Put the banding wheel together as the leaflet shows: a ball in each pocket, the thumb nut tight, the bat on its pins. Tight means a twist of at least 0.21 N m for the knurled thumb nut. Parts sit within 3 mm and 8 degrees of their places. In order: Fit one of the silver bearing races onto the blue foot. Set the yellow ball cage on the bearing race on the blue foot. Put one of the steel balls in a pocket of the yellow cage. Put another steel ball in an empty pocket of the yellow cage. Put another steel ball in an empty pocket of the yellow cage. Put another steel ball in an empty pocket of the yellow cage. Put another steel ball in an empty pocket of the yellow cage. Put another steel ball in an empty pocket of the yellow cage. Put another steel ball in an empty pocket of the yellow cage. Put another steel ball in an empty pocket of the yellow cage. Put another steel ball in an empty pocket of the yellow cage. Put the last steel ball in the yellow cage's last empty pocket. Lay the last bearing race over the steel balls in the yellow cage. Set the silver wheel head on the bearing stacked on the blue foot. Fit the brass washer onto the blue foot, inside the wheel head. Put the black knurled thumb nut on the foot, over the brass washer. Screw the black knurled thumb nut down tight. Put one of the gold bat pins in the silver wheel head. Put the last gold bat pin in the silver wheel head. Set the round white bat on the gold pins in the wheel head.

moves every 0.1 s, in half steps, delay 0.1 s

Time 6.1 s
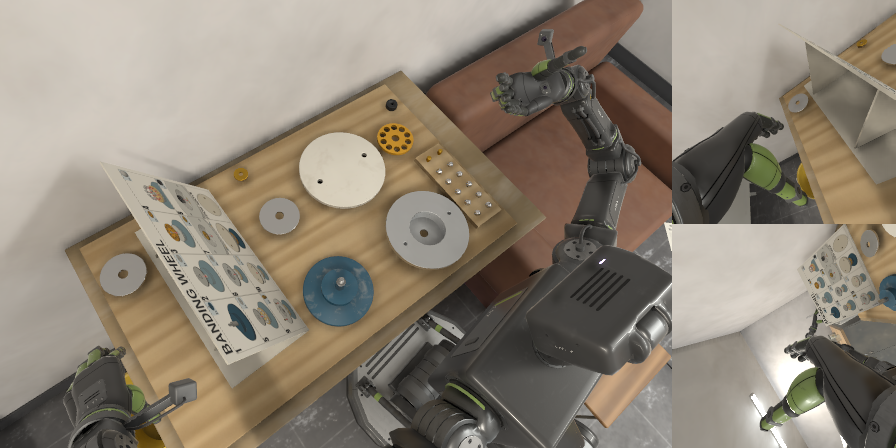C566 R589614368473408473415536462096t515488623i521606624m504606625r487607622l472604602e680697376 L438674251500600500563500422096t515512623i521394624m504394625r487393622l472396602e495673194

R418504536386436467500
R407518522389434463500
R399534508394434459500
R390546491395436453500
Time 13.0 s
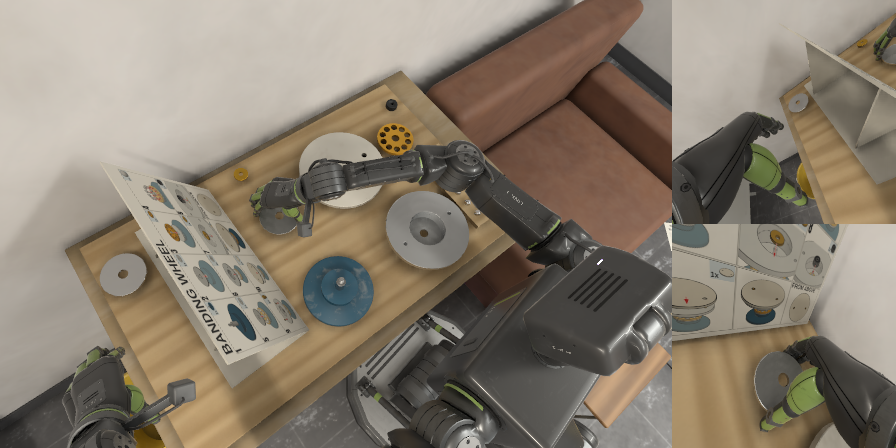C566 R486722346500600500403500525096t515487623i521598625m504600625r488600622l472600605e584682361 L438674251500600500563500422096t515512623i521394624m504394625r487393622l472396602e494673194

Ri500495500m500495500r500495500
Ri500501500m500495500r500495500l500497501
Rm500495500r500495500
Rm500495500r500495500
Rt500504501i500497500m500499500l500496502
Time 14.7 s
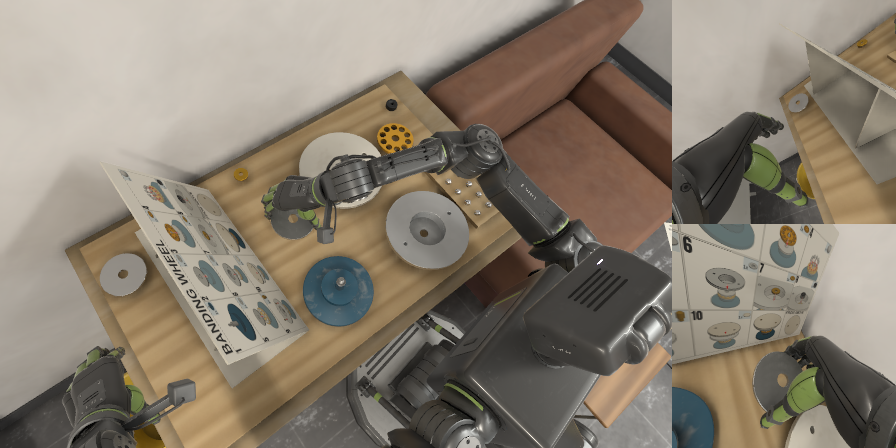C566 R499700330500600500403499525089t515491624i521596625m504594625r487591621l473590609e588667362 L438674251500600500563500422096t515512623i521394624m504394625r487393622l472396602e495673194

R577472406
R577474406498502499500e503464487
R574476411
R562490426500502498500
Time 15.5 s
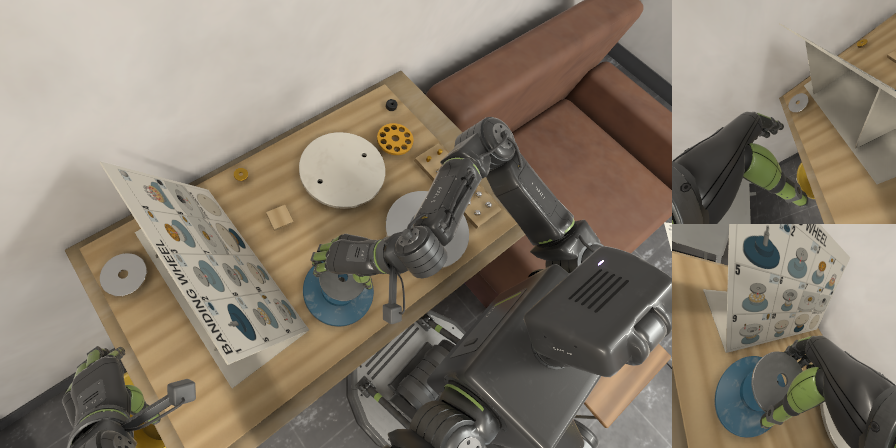C566 R521698302500600500404500527089t515491624i521596625m504593625r487590621l473590609e588660359 L438674251500600500563500422096t515512623i521394624m504394625r487393622l472396602e494673194

hold
Rt498521504m501493500r501497500
hold
hold
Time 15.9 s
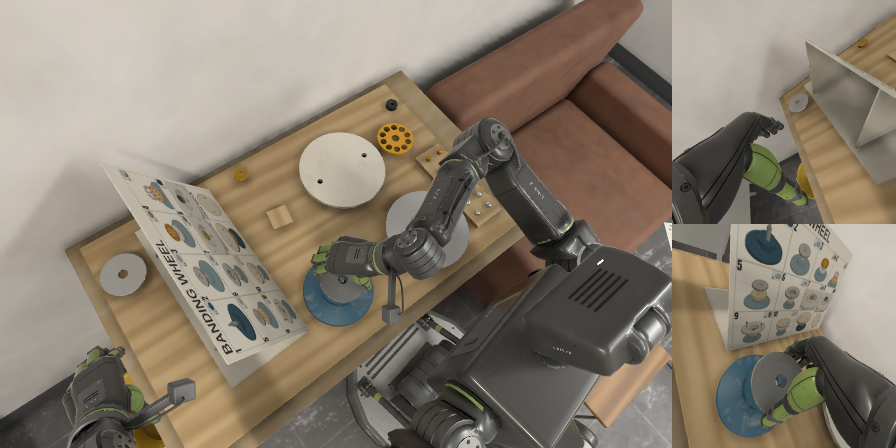C566 R521698302500600500404500527067t513505627i520587626m504588625r488588621l473590609e588661359 L438674251500600500563500422096t515512623i521394624m504394625r487393622l472396602e494673194

R504500499t502511500i500494500m500497500r500497500l500498501
Rt502507499i500495499m500497499
Ri500495500r499497500l500497500
Rt501504498i500493499m500496499r500497500l500496500
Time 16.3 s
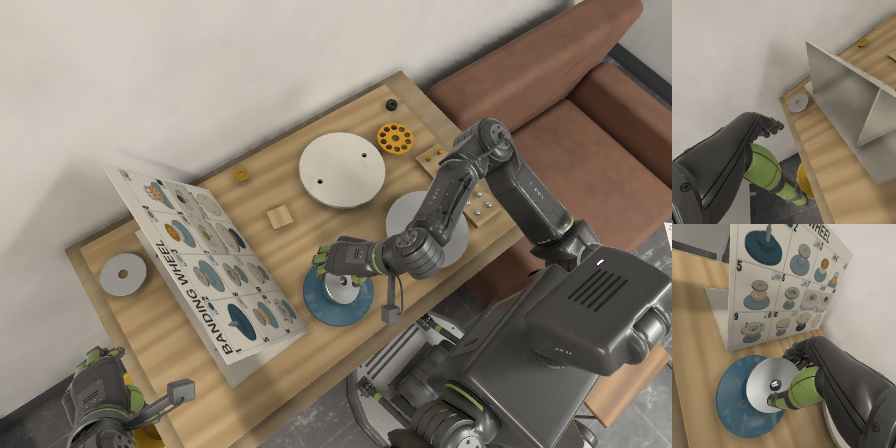C566 R521699302500600500404500527052t515517627i521584626m504584625r488585621l473587610e588661359 L438674251500600500563500422096t515512623i521394624m504394625r487393622l472396602e494673194

Rt501504498i500492499m500496500r500497500l500496500
Rt501508498i500487499m500492500r500497500l500495500
Rt501515495i500479497m500482499l500484500
Ri500480498m500484499r500497500l500485500
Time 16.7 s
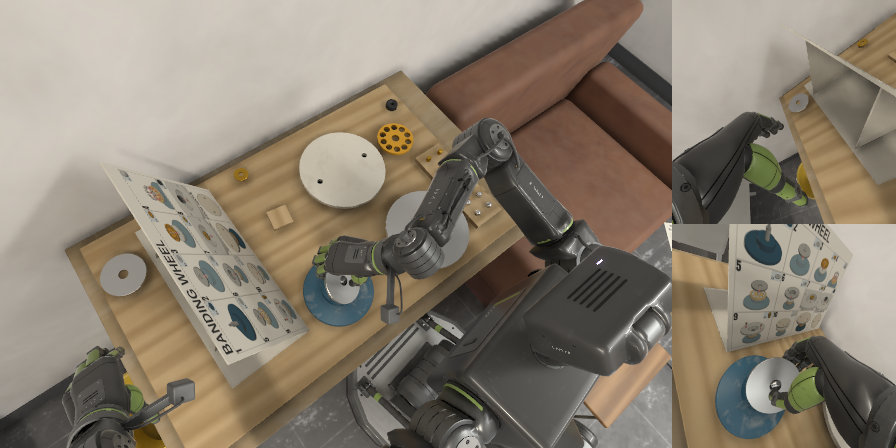C566 R520699302500600500404500527037t516526624i521579625m504577625r488582621l473578610e588661359 L437674251501600500563499422096t515512623i521394624m504394625r487393622l472396602e494673194

R508498498t500509497i500481498m500487499r500497500l500489499
Rt500503499m500491498
Rr500497500l500498500
hold
Rr500497500
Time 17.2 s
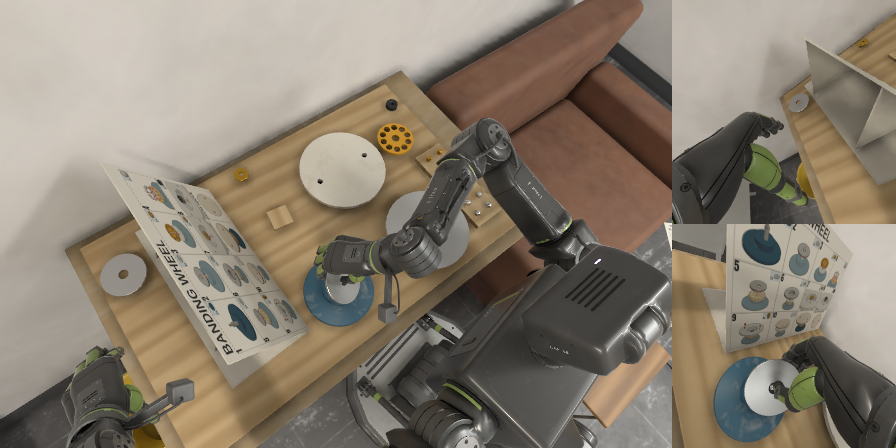C566 R520699302501600500404501527021t517535621i522573626m504570625r488579622l473567609e588661359 L437674251501600500563499422096t515512623i521394624m504394625r487393622l472396602e495673194

hold
Rr500497500
hold
Rr500497500
hold
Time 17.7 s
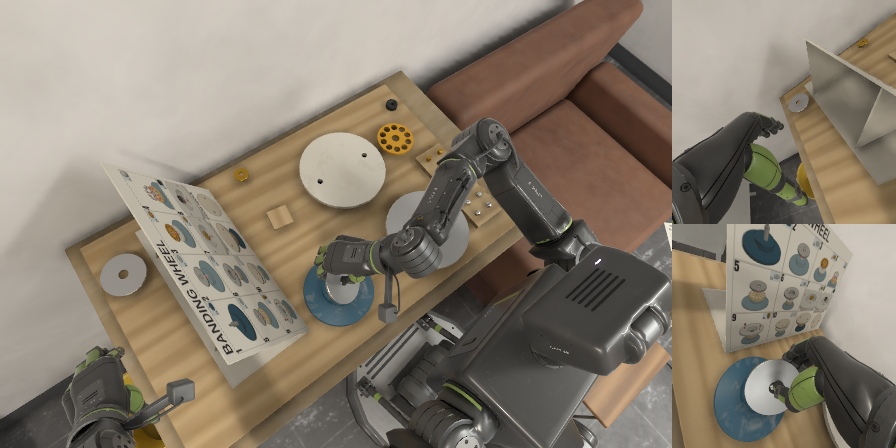C566 R520699302501600500404501527017t517535621i521567625m504567624r488575622l473567609e588661359 L437674251500600500563500422096t515512623i521394624m504394625r487393622l472396602e495673194

R504498501500500502500t500505499i499491498m500493499r500497500l500494500
Rt500506499i499493499m500493500
Rt500506499i500494499m500494500r500497500l500494500
Rt500503500m500496500l500495500
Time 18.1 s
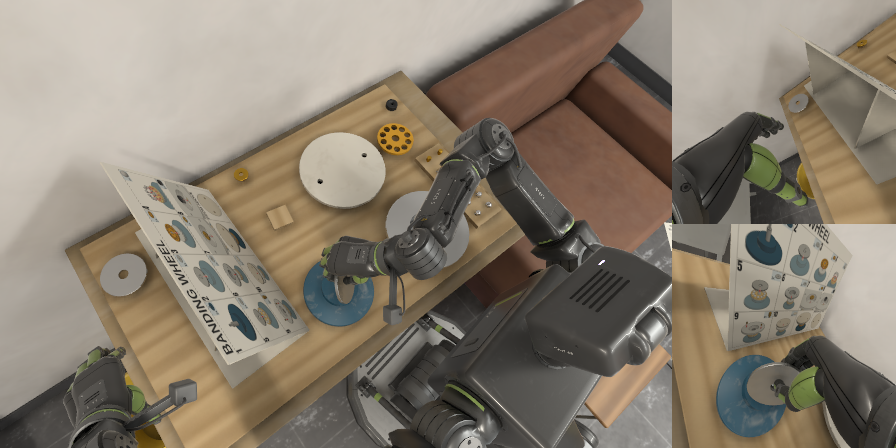C566 R521699302500600500404500527005t517537621i520556623m504559624r488572622l472562609e588661359 L438674251500600500563500422096t515512623i521394624m504394625r487393622l472396602e495673194

Rt500507498i500495499r500498500l500497500
Rr500498499
Rt500510497i500493499m500495499r500498499l501497500
Rr500498500
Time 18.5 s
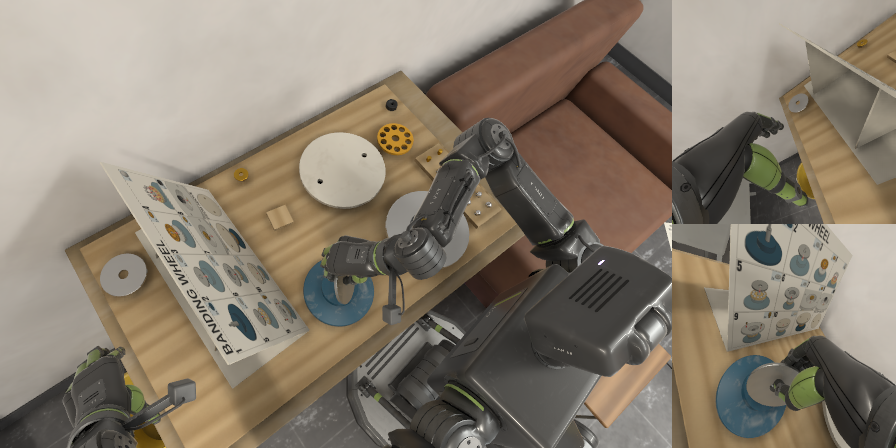C566 R521699302500600500404500527004t517538621i521555624m504557624r488569621l472559610e588661359 L438674251500600500563500422096t515512623i521394624m504394625r487393622l472396602e494673194

Rt500510497i500493498m500495499l501497500
R500500500499500496500t500512496i499492497m500495499l501497500
R498498500497500488500m500495499r500498500
R496498501495500481500t500513495i499491497m500494498
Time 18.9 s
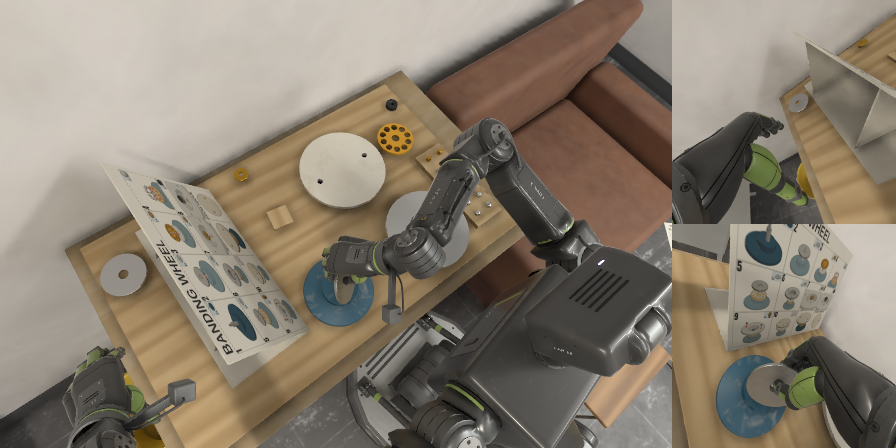C566 R521698302503600500404503527002t517538622i521554624m504555625r488568621l472556610e587661358 L438674251500600500563500422096t515512623i521394624m504394625r487393622l472396602e494673194

R494498501494500477500t500514495l501498500e487492481
R492500502496500478500r500498500e490480476
R494500501496500478500t501515495e491476473
R494500501495500479500e491478473
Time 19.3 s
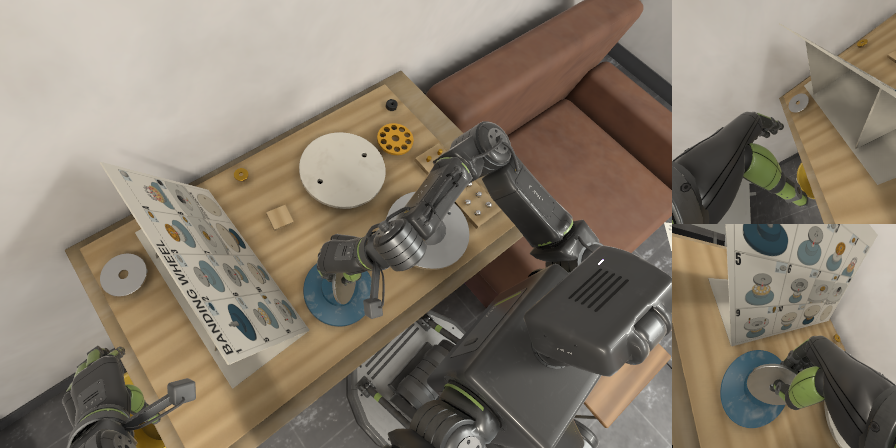C566 R520698302520598496406520527002t517537622i521554624m504554625r488565621l471553610e585657353 L438674251500600500563500422096t515512623i521394624m504394625r487393622l472396602e494673194

R494502501495500479500t501516494i499490496m501494498r500498500l502499500e489480472
R494502501496500478500t500514495i500490497e486482469
R496502501496500478500t499509497i500492497m500495498r500499500e483488467
R496502501495500479500m500495498r500499500
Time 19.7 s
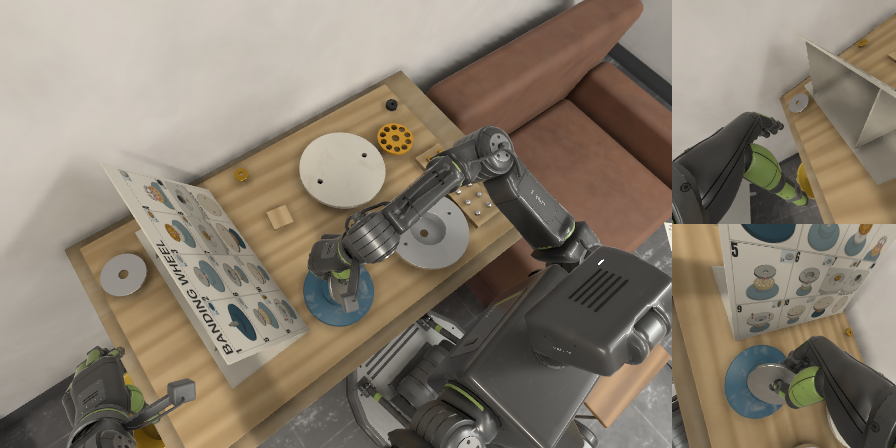C566 R518699302537593492411537526001t517538623i521554625m505554625r488563621l472553610e582654347 L438674251500600500563500422096t515512623i521394624m504394625r487393622l472396602e494673194

R496504501494500477500
R496504501496500476500
R498504500496500478500t500511496m500495498r500499500
R500504500496500483500t500513495i499492497
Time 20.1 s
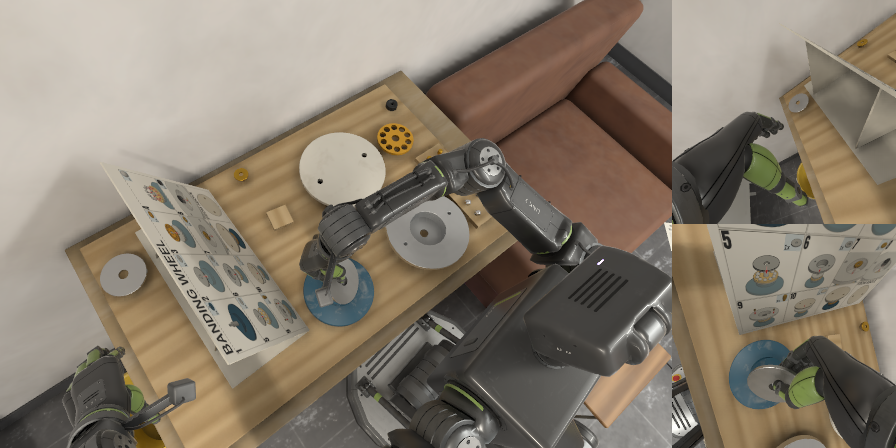C566 R517700303552584489419553524002t516537623i521553625m504554625r488562621l472553610e577657341 L438674251500600500563500422096t515512623i521394624m504394625r487393622l472396602e494673194

Rl502500500
R504498499500500498500t500515495i499491497m501494498r500499500
Rt500515494m501494497
Rt500513495
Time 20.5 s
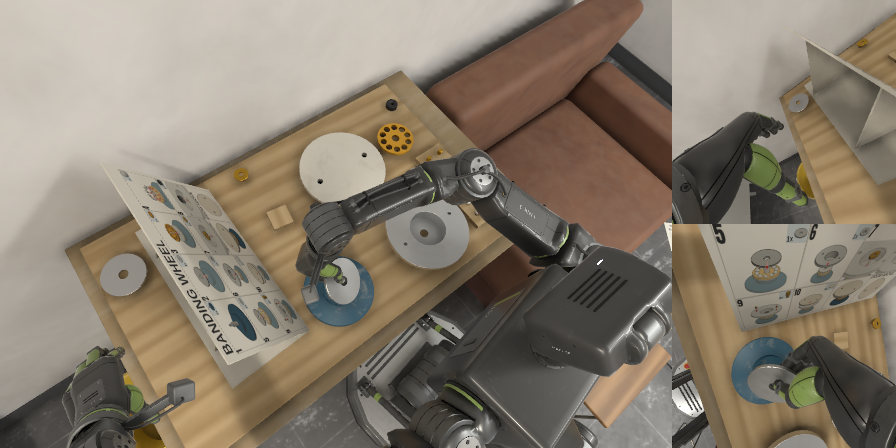C566 R517700303558581487423559523001t516538623i520554625m504554626r488561621l472553610e576658339 L438674251500600500563500422096t515512623i521394624m504394625r487393622l472396602e494673194

Rt500513495r500499500
Rt501515493i500489495m500493496
Rr500499500
Rr500499500
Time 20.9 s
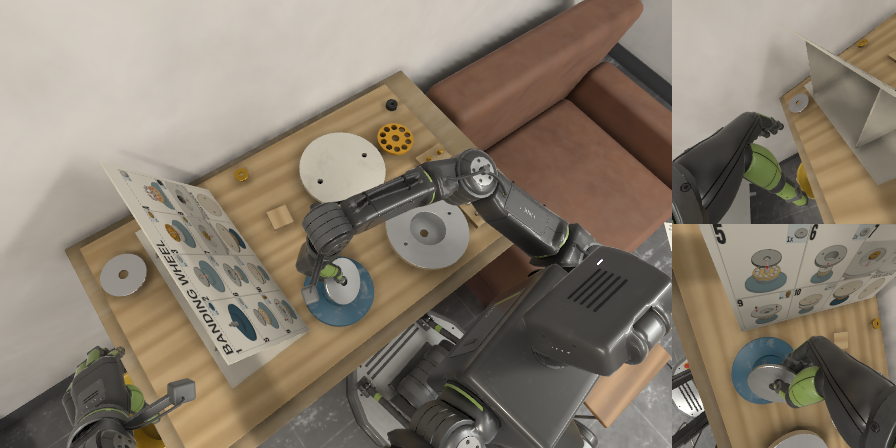C566 R517700303558581487422559523001t517538622i521554625m504554626r488560621l472553610e576658339 L438674251500600500563500422096t515512623i521394624m504394625r487393622l472396602e494673194

Rt500515494r500499500
Rt500510497i499492497m500494498
Rt500509497
Rt500511496m500494497
Rt500513495i499490496m501493496r500499500l502500500
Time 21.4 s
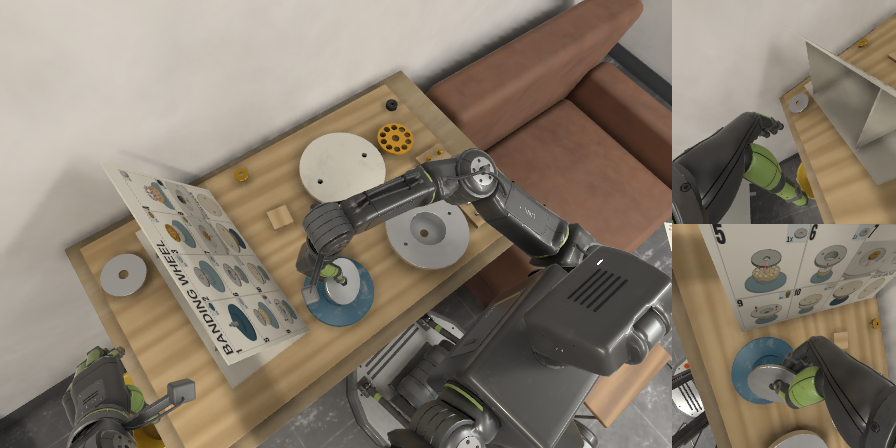C566 R517700303557581487422559523002t516538623i521554625m504554626r488559621l472553610e576658339 L438674251500600500563500422096t515512623i521394624m504394625r487393622l472396602e494673194

Rt500511496m501494497
Rt500510497i499491497
Rt500512496i499491496r500499500
Rt500511496
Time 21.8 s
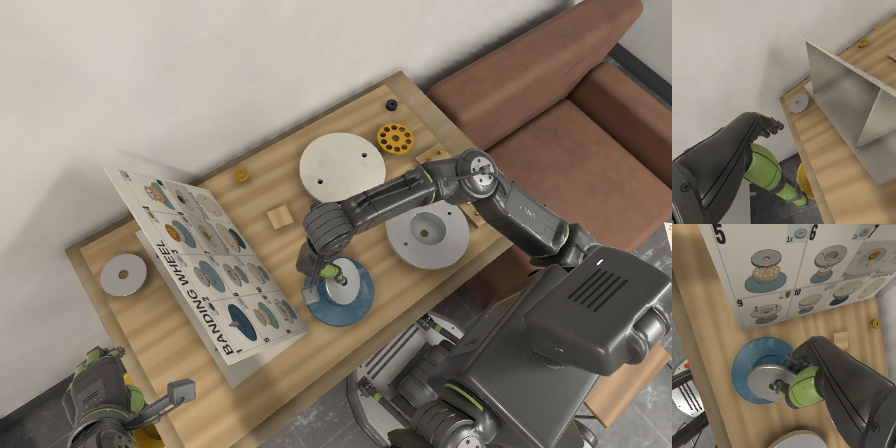C566 R517700303557581487422559523002t516537623i521553625m504554626r488558621l472553610e576658339 L438674251500600500563500422096t515512623i521394624m504394625r487393622l472396602e494673194

Rt500510497i499492497
Rt500510496
Rt500511496i499491497r500499500
Rt500510497
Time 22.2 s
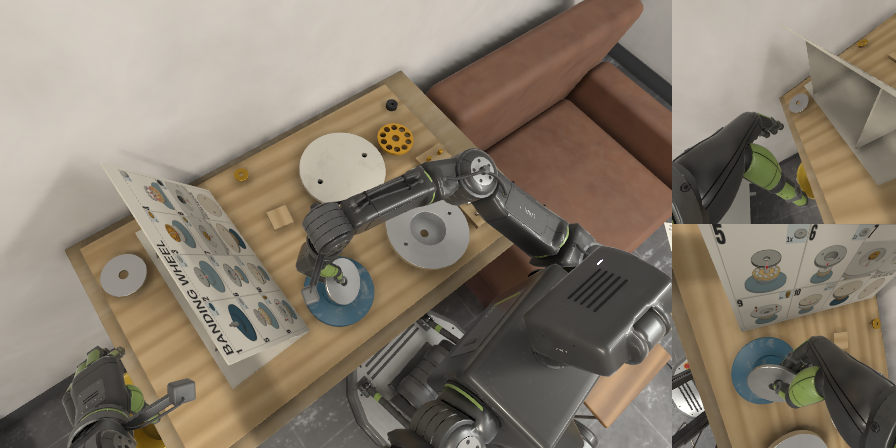C566 R517700302558581487422559523002t516538623i521554625m504554626r488558621l472553610e576658339 L438674251500600500563500422096t515512623i521394624m504394625r487393622l472396602e494673194

hold
Rt500511496i499491496m500493497l502500500
Rt500510496
hold
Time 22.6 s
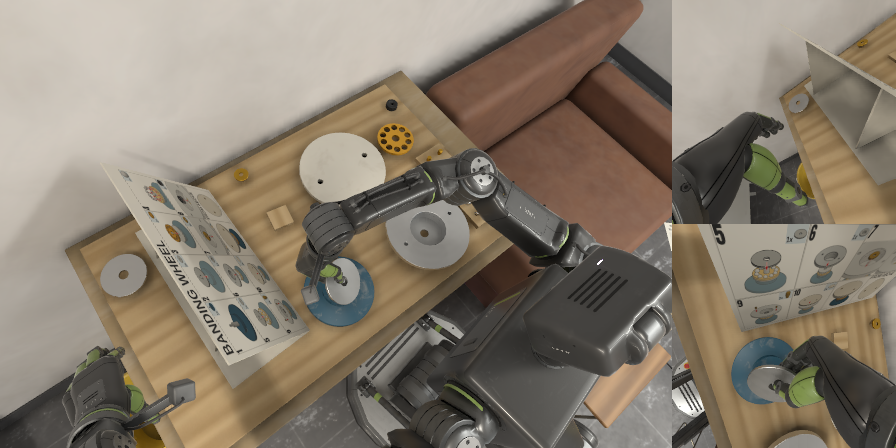C566 R517700302558581487422559523001t516537623i521553625m504554626r488557621l472553611e576658339 L438674251500600500563500422096t515512623i521394624m504394625r487393622l472396602e494673194

hold
hold
hold
hold
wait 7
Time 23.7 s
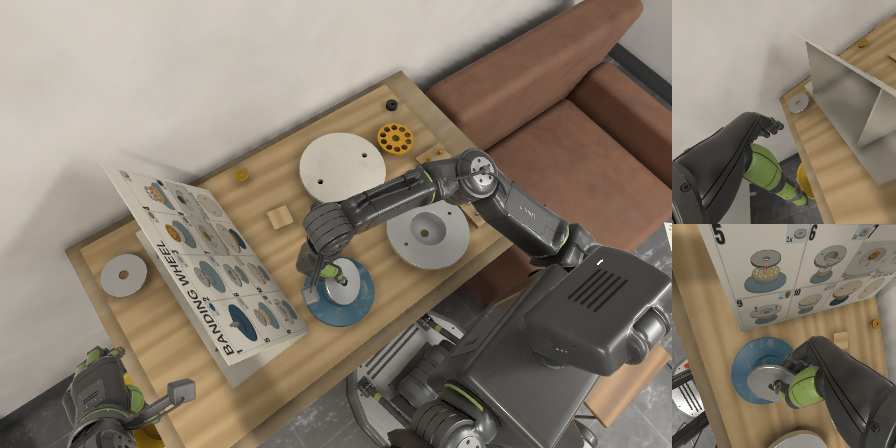C566 R517700302558581487422559523001t516537623i521553625m504554626r488557621l472553611e576658339 L438674251500600500563500422096t515512623i521394624m504394625r487393622l472396602e494673194

hold
hold
hold
Rt501511496m501493496r500499500l501500500
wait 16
Rt501509497i499493497m500495497r500499500
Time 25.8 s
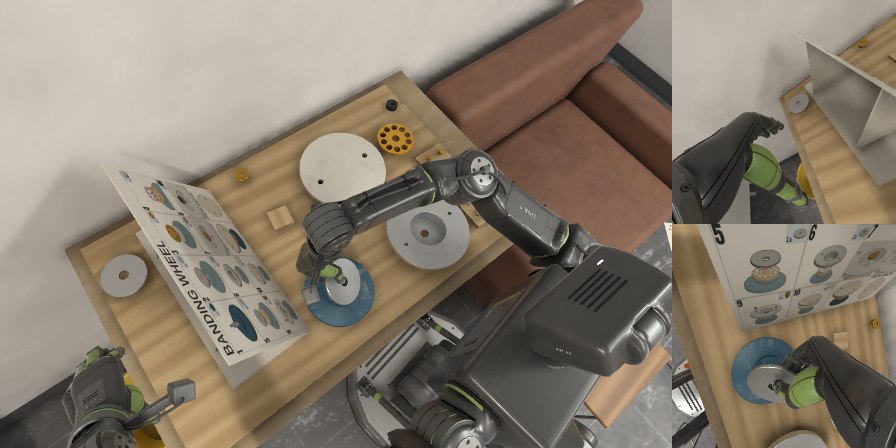C566 R517700302558581487422559523001t517537623i521553625m504554626r488556621l472553611e576658339 L438674251500600500563500422096t515512623i521394624m504394625r487393622l472396602e494673194

Rt501503499i500497499m500498499l501500500
R502498501t500499500i500501500m500501500r500501500l500501500
Rt500498500i500502500m500502500r500503500l500502500
hold
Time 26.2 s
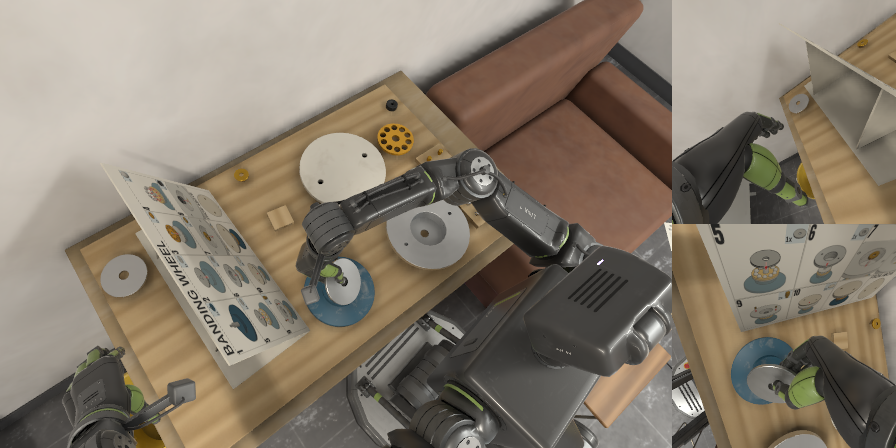C566 R517700303558581487422559523005t517536623i521555625m504555626r488557621l472554610e576658339 L438674251500600500563500422096t515512623i521394624m504394625r487393622l472396602e494673194

hold
Rt500496500i500505499m500505499r500505500l501505500
Rt499496501i500509500m500509500r500506500l501509499
Rt499496501i500510500m500510499l500511499
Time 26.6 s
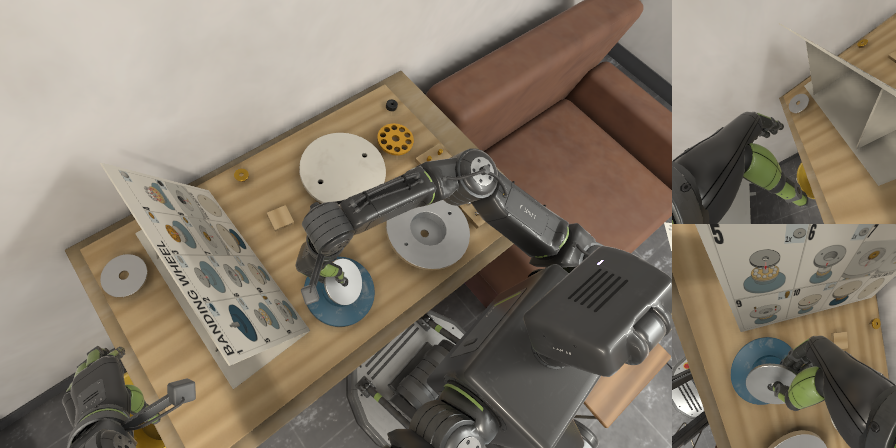C566 R517700303558581487422559523017t516532623i521564625m504563626r488564622l473561610e576658339 L438674251500600500563500422096t515512623i521394624m504394625r487393622l472396602e494673194

Rt499497501i500507500m500508499
Rt499494501i500508500r500505500l500507500
Rt499492501m500504501r500506500l500508500
Ri500503500m500503501r500507500
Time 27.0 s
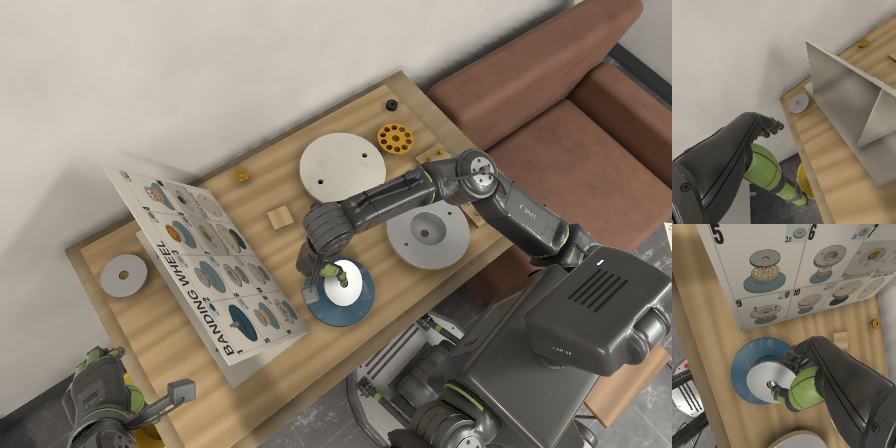C566 R517700303558581487422559523030t515526624i521572625m504570625r488569622l473570610e576658339 L438674251500600500563500422096t515512623i521394624m504394625r487393622l472396602e494673194

Ri500499500r500503500
Rt500496500i500501500m500503500r500503500l500504500
Rt500491500i500507500m500508500r500507500l500508500
hold
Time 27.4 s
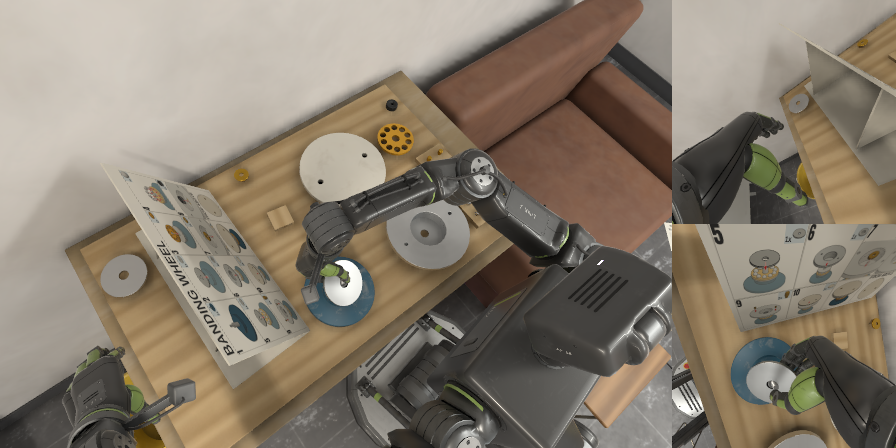C566 R517700303558581487422559523040t515520625i521574625m504575626r488575622l473577610e576658339 L438674251500600500563500422096t515512623i521394624m504394625r487393622l472396602e494673194

hold
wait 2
Rt500497500i500504500m500503500r500504500l500504500
Rt500491500i500509500m500509500r500509500l501506500
hold
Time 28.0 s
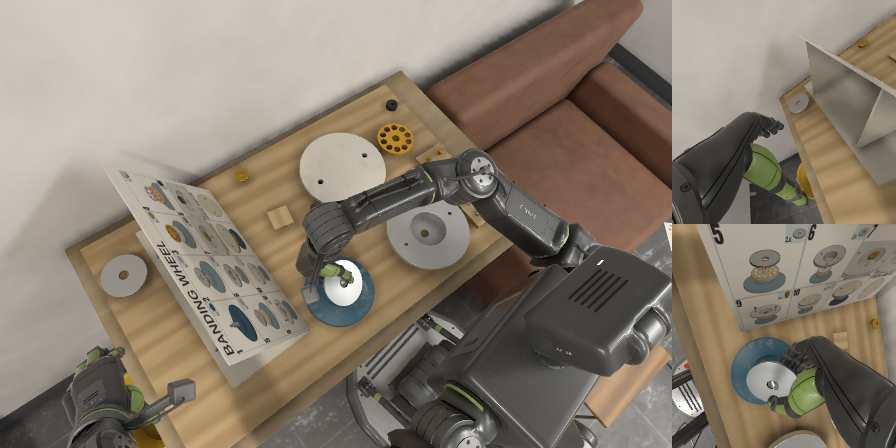C566 R517700303558581487422559523057t515511625i521583625m504583626r488584622l473585610e576658339 L438674251500600500563500422096t515512623i521394624m504394625r487393622l472396602e494673194

hold
Rl499503499
Rl499503499
Rt500495500i500505500m500505500r500506500l499506498
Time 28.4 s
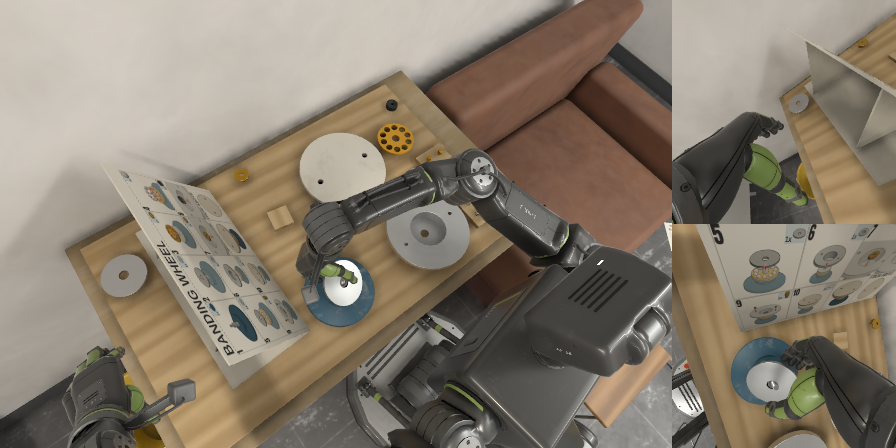C566 R517700303558581487422559523067t515506625i521588625m504588626r488588622l473589609e576658339 L438674251500600500563500422096t515512623i521394624m504394625r487393622l472396602e494673194

Rt500491500i500509500m500509500r500510500l500507498
Rl500506498
Rl500504498
Rt501495499i500505500m500505499r500505500l500505497
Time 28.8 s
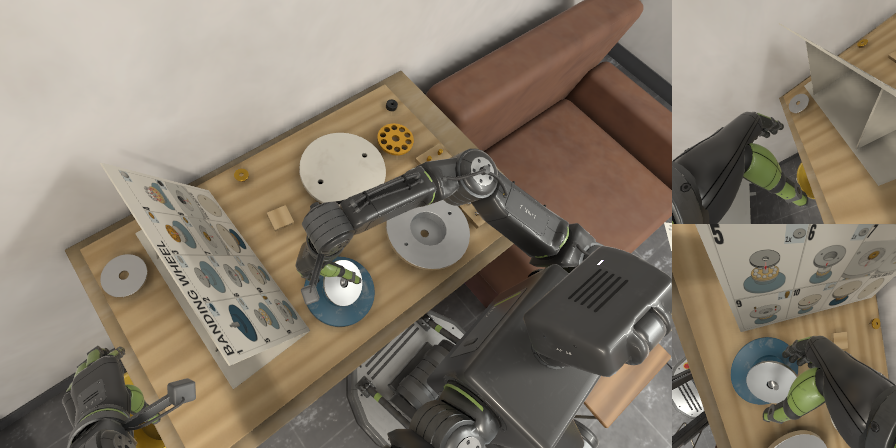C566 R517700303558581487422559523085t514497625i521596625m504597626r488598622l472596607e576658339 L438674251500600500563500422096t515512623i521394624m504394625r487393622l472396602e494673194

R504500499t501491499i500507500m500510500r500509500l500507496
Rr500507500l499509496
Rt500495499i500504499m500505500r500504500l499506497
Rl499504498
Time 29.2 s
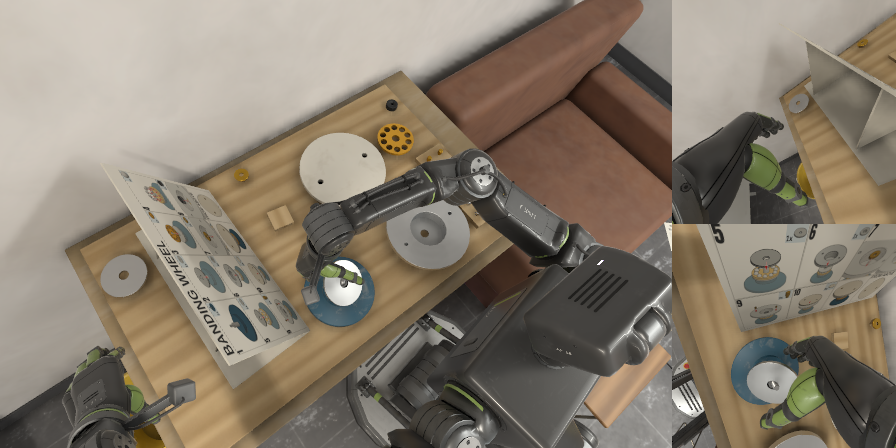C566 R517700303558581487422559523096t515489623i521604625m504606626r487606622l472603603e576658339 L438674251500600500563500422096t515512623i521394624m504394625r487393622l472396602e494673194

hold
hold
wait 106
R504482499503492514500e514476505
R506464499509482527500e532450510
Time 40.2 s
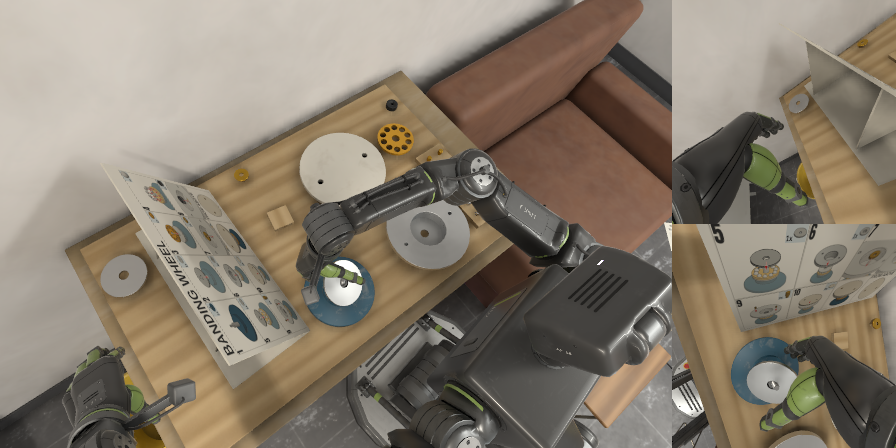C566 R517699302555583490420555521096t515488623i521605624m504606625r487607622l472604602e577656340 L437674251501600500563500422096t515512623i521394624m504394625r487393622l472396602e494673194

R512452497511476536500e542446520
R517450494513474542500
R523464492513472544500
R527480491513472542500
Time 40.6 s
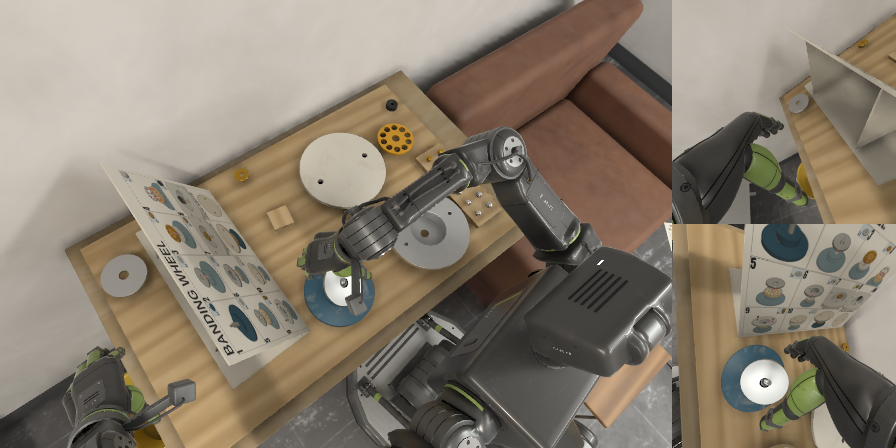C566 R519691302528596507404527508096t515488623i521605624m504606625r487606622l472604602e588646347 L438674251500600500563500422096t515512623i521394624m504394625r487393622l472396602e494673194

R529492491511472543500
R529500493511472545500
R531504492513470544500
R531504492513470544500
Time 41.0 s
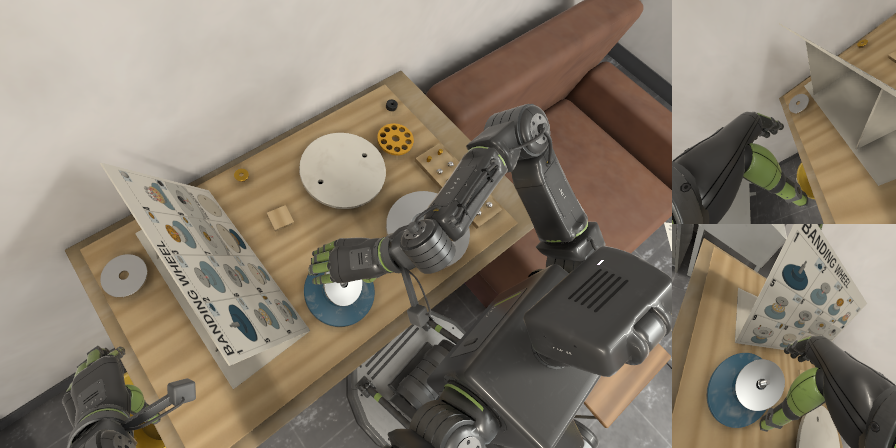C566 R524691301491598519401494487096t515488623i521605624m504606625r487606622l472604602e598644357 L438674251500600500563500422096t515512623i521394624m504394625r487393622l472396602e494673194

R529508493513470544500e538504536
R526514495513472542500e526524539
R520520497508478531500e508538533
R512530497505486521500
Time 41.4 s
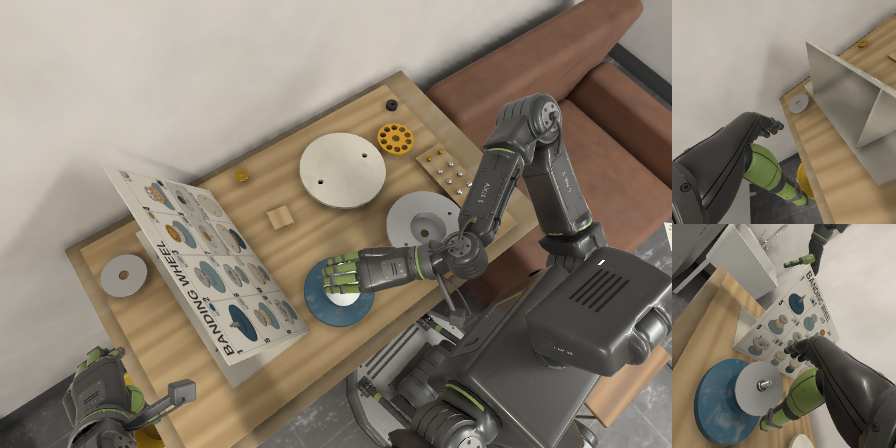C566 R528694299457587522413466464096t515488623i521605624m504606625r487606622l472604602e604649365 L438674251500600500563500422096t515512623i521394624m504394625r487393622l472396602e494673194

R500534500502494510500
R494532501500498502500
R496518501
hold
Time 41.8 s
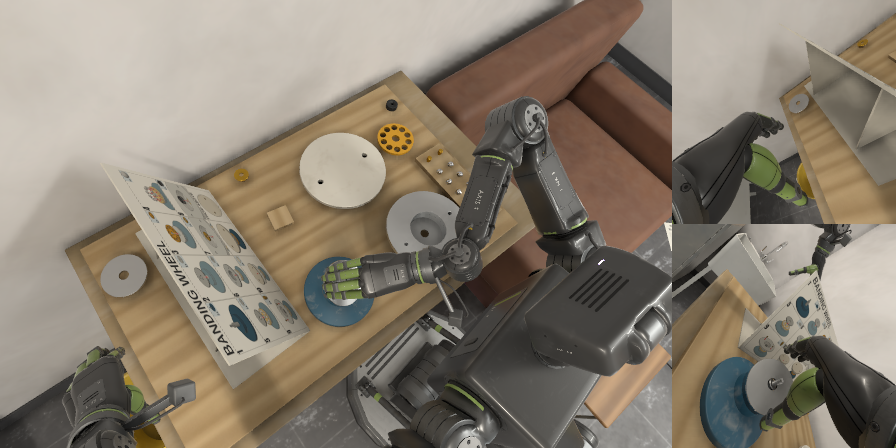C566 R526700299454586522415464462096t515488623i521605624m504606625r487606622l472604602e602654367 L438674251500600500563500422096t515512623i521394624m504394625r487393622l472396602e494673194

hold
R502498501
hold
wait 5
R497508505
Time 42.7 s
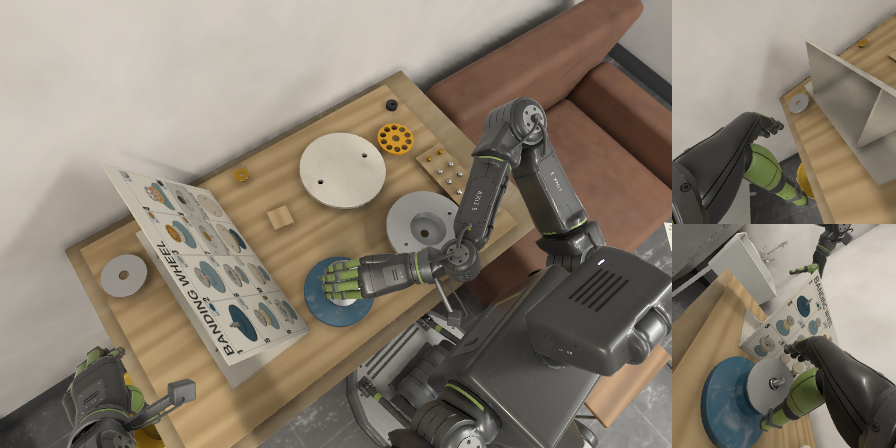C566 R526700299454586522414464463096t515488623i521605624m504606625r487606622l472604602e602654367 L438674251500600500563500422096t515512623i521394624m504394625r487393622l472396602e494673194

R492518508500500502500
R490522509
R492520508
R493516506
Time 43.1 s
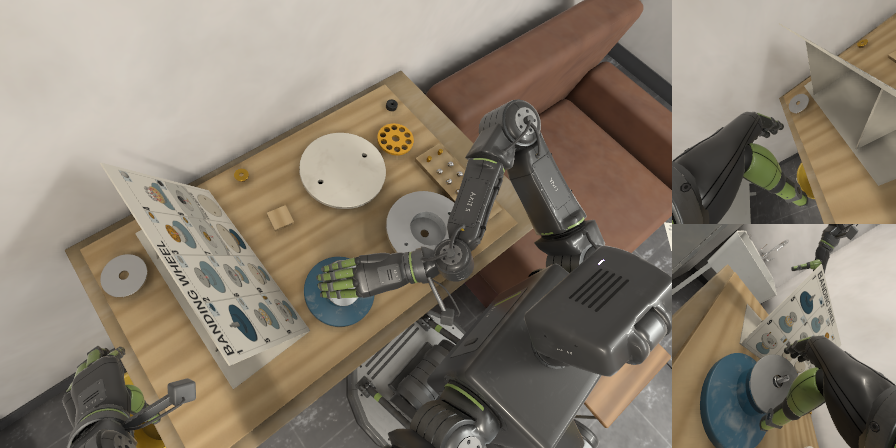C566 R524705301454586522415464463096t515488623i521605624m504606625r487606622l472604602e601658368 L438674251500600500563500422096t515512623i521394624m504394625r487393622l472396602e494673194

R493514504
R497508503
R500502502
hold
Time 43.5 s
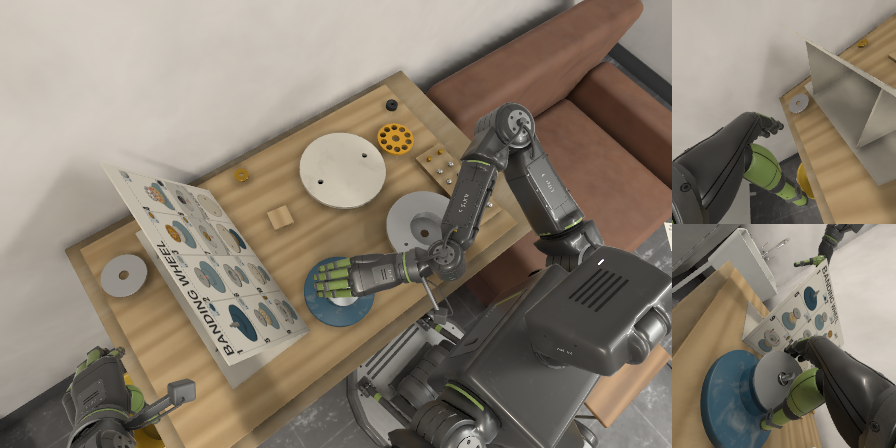C566 R523707302454586523415464463096t515488623i521605624m504606625r487606622l472604602e600660368 L438674251500600500563500422096t515512623i521394624m504394625r487393622l472396602e494673194

hold
Rt500510501i500493501m500495500r500495500l500497502
R502498500i500491501
Rt500508501m500495500l500497502
Rt500501501i499500500m500495500r500496500l501496502
Rm500495500
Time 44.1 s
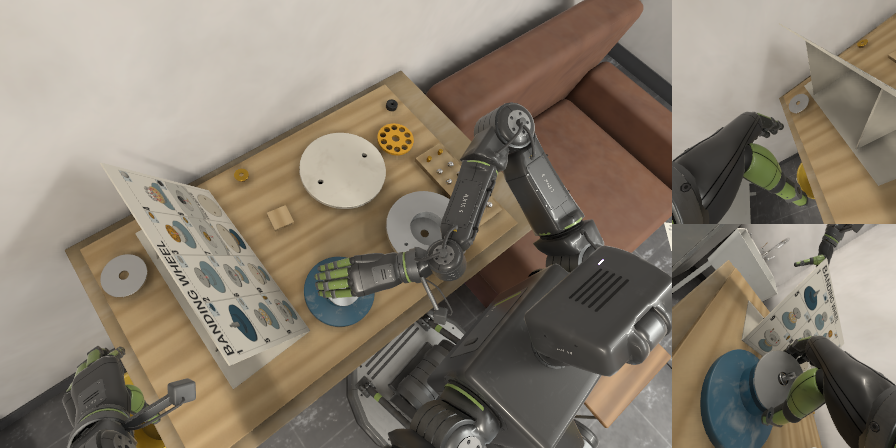C566 R523707302454586523415464463092t515494624i522600625m504601625r488601622l472601604e600660368 L438674251500600500563500422096t515512623i521394624m504394625r487393622l472396602e494673194

Rm500495500r500496500l500496502
Rt500507501i500495501m500499500r500494500l500496502
Rt500518502i500490502m500497500
Rt500528502i500485502m500494500
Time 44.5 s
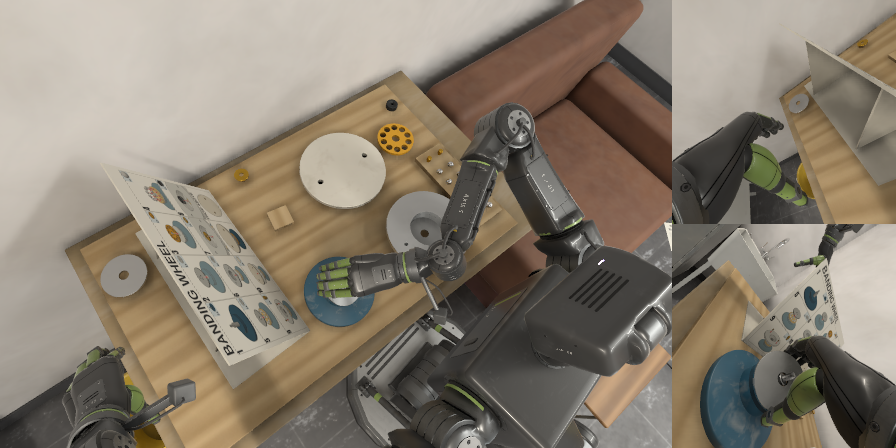C566 R523707302454586523415464463091t515493624i521600625m504598625r488595622l472595607e600660368 L438674251500600500563500422096t515512623i521394624m504394625r487393622l472396602e494673194

Rt500530502i500484502m500492500
R500496502496500493500t500530501i499483502r500499500
R499494502492502484500m500492500r500497500
R497492503488504478500t501529501e504478491
